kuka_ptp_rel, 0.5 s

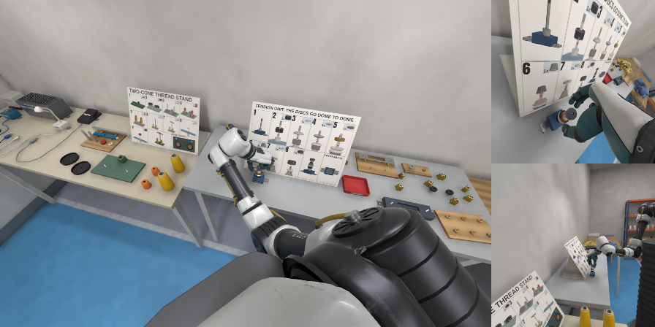R joints 20 1 88 -38 -111 88, 434 -346 89, 1 0 -100, -19 -98 0, 43, tips 15 18 124, 24 76 126, 6 76 125, -10 40 66, -21 39 60. Torso joints 440. Base. Head -32 50. Camera 58 -44 688, 54 -34 -77, -53 -85 0

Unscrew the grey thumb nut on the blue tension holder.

GRIP(30.6)
SET_thumb({thumb_x 0.0, thumb_y 4.9, thumb_z 0.0})
SET_index({index_x 0.0, index_y -8.8, index_z 0.0})
SET_middle({middle_x 0.0, middle_y -7.9, middle_z 0.0})
